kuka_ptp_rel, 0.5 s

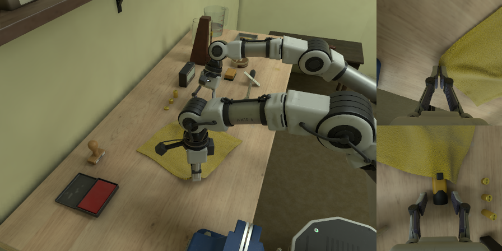R joints 123 -8 40 26 -71 90, 752 -82 26, 16 37 -91, 99 -3 17, 55. L joints 139 0 67 0 -72 27, 649 250 40, 0 0 -100, 46 -89 0, 3. Torso joints 435. Camera 460 754 687, 29 -70 -65, -93 -37 -2

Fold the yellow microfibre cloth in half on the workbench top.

R: PTP_REL {A1 -0.08, A2 -0.02, A3 -0.16, A4 -0.03, A5 -0.13, A6 0.08}
R: GRIP(22.2)
L: PTP_REL {A1 0.20, A2 0.92, A3 0.16, A4 -0.67, A5 -0.07, A6 -0.89}
L: GRIP(0.0)
